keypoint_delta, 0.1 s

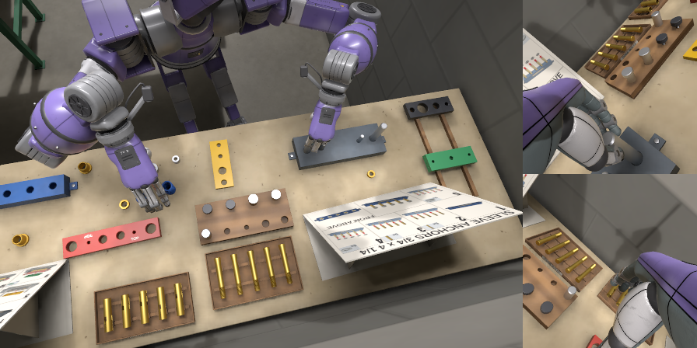R -207 671 201, 0 100 0, 41 0 -91, 96, tips 15 -12 123, 21 106 124, 4 106 125, -13 107 122. L 178 809 368, 0 100 0, 19 0 98, 12, tips 16 -32 125, 24 -59 125, 6 -60 126, -10 -43 56. Base. Camera 920, 4 95 31, 100 -4 0

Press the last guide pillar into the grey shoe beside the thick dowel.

R500500500 L500499500499500496501500504t500501500i500499500m500499500r500500500
